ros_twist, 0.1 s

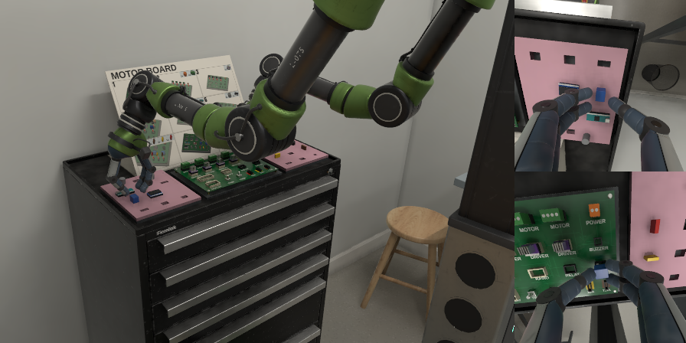R 572 -97 54, -2 -3 -100, -14 -99 3, 12, tips 0 -14 145, 12 16 147, -12 15 146. L 625 277 55, -1 -4 -100, 12 99 -4, 22, tips 0 20 145, 12 -19 146, -12 -19 146. Base. Camera -286 844 593, 61 -67 -43, -73 -68 3

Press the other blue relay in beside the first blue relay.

right_twist: {linear: {x: 0.001, y: -0.004, z: -0.004}, angular: {x: 0.03, y: 0.06, z: -0.03}}
right_gripper: {position: 0.000}
right_thumb: {thumb_x: 0.000, thumb_y: 0.000, thumb_z: 0.000}
right_index: {index_x: 0.000, index_y: 0.000, index_z: 0.000}
right_middle: {middle_x: 0.000, middle_y: 0.000, middle_z: 0.000}
left_twist: {linear: {x: 0.005, y: 0.001, z: -0.035}, angular: {x: 0.00, y: 0.00, z: 0.00}}
left_gripper: {position: 0.022}
left_thumb: {thumb_x: 0.000, thumb_y: 0.000, thumb_z: 0.000}
left_index: {index_x: 0.000, index_y: 0.000, index_z: 0.000}
left_middle: {middle_x: 0.000, middle_y: 0.000, middle_z: 0.000}
cmd_vel: {linear: {x: 0.000, y: 0.000}, angular: {z: 0.00}}
